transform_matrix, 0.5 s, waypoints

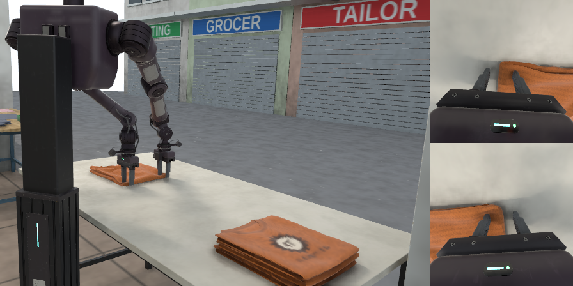R 565 -156 24, 0 0 -100, -52 -86 0, 51. L 384 -50 23, 0 0 -100, 51 86 0, 51. Base. Camera -1197 -812 524, 96 22 -18, 23 -97 5
right matrix: 0.857 -0.516 0.001 0.565 -0.516 -0.857 -0.002 -0.156 0.002 0.001 -1.000 0.024; gripper: 0.051
left matrix: -0.859 0.512 0.001 0.384 0.512 0.859 0.003 -0.050 0.000 0.003 -1.000 0.023; gripper: 0.051
base: 0.000 0.000 0.000

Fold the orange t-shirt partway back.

right matrix: 0.857 -0.515 0.003 0.563 -0.515 -0.857 0.004 -0.157 0.001 -0.005 -1.000 0.020
left matrix: -0.860 0.510 0.008 0.384 0.510 0.860 -0.005 -0.050 -0.009 -0.001 -1.000 0.019
